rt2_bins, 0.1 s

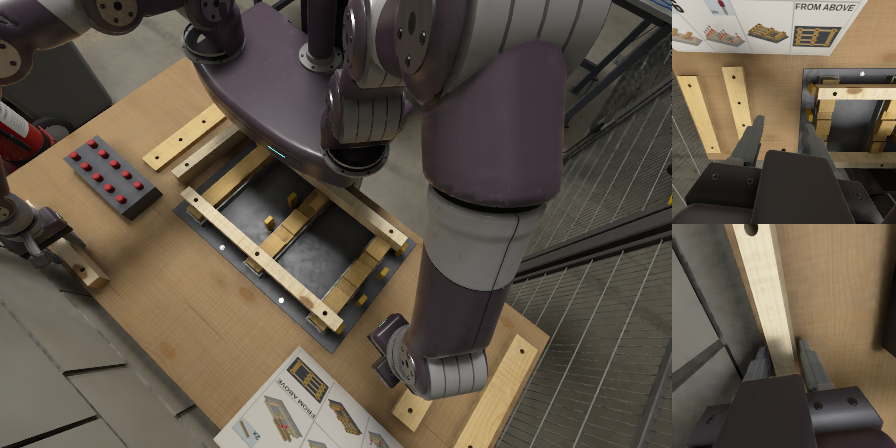R 583 -213 36, 12 0 -99, -99 2 -12, 44. L 298 459 231, 0 1 -100, -19 -98 -1, 55. Base. Camera 366 353 768, -31 -18 -93, -64 77 7

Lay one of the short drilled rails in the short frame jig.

0 128 128 128 128 128 128 245 128 128 128 128 128 128 107 128 128 128
